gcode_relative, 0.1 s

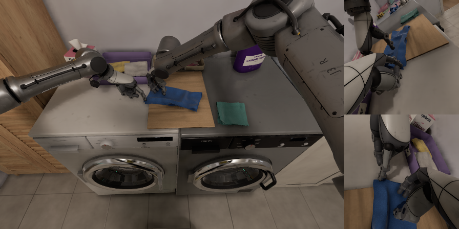R 725 60 33, -8 -21 -98, 66 72 -21, 35, tips 14 25 134, 25 76 135, 6 76 135, -11 77 132. L 679 194 22, -2 4 -100, -31 95 4, 0, tips 27 -85 101, 31 -119 131, 6 -44 70, -11 -40 63. Base. Head 0 49. Camera 135 2 548, 65 0 -76, 0 -100 0

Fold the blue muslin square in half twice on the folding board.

T1 G91 G1 X0.0 Y0.0 Z0.0 A0.0 B0.0 C0.0 S35.2
T2 G91 G1 X-0.4 Y0.1 Z-0.2
